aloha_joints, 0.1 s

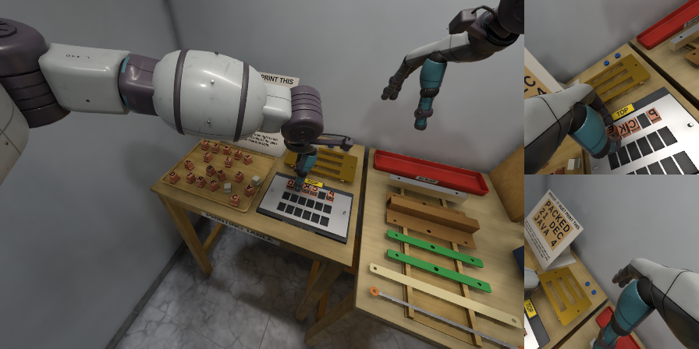R joints 87 64 -28 119 -115 94 -142, 684 -369 257, 0 0 -100, 100 0 0, 119, tips 21 -14 152, 30 130 154, 6 130 155. L joints 130 19 -104 108 69 -69 73, 644 -138 48, -21 10 -97, -90 36 24, 16, tips 22 -32 153, 23 -83 154, 9 -55 93. Torso joints 343. Base. Head -3 46. Camera 242 -4 494, 70 -3 -72, -5 -100 0
[2.264, 0.326, -1.815, 1.893, 1.205, -1.209, 1.283, 0.13, 0.022, -0.032, 0.153, 0.023, -0.083, 0.154, 0.009, -0.055, 0.093, 1.524, 1.126, -0.485, 2.077, -2.015, 1.647, -2.479, 1.00, 0.021, -0.014, 0.152, 0.030, 0.130, 0.154, 0.006, 0.130, 0.155, 0.343, 0.000, 0.000, 0.000, -0.050, 0.800]

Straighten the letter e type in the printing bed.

[2.260, 0.337, -1.822, 1.924, 1.145, -1.201, 1.321, 0.15, 0.022, -0.032, 0.153, 0.022, -0.086, 0.155, 0.009, -0.054, 0.093, 1.525, 1.125, -0.485, 2.077, -2.015, 1.648, -2.479, 1.00, 0.021, -0.013, 0.152, 0.030, 0.130, 0.154, 0.006, 0.130, 0.155, 0.343, 0.000, 0.000, 0.000, -0.050, 0.800]
